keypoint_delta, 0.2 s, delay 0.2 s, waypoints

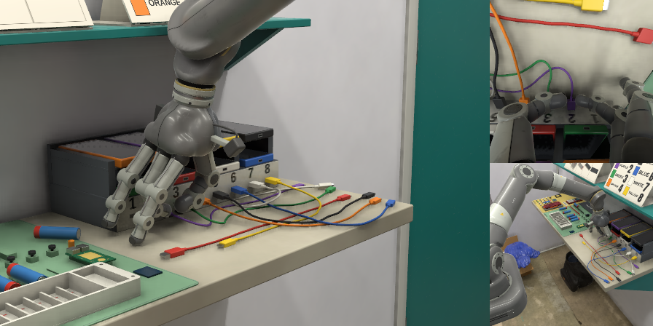R -112 330 1148, -20 97 11, -64 -5 -76, 13, tips 0 -20 158, 30 95 176, 0 17 161, -30 94 177. Camera 352, 0 22 98, 100 1 0

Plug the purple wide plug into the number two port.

R505504493499499505490497500t500499499i500524486m500502500r500524486
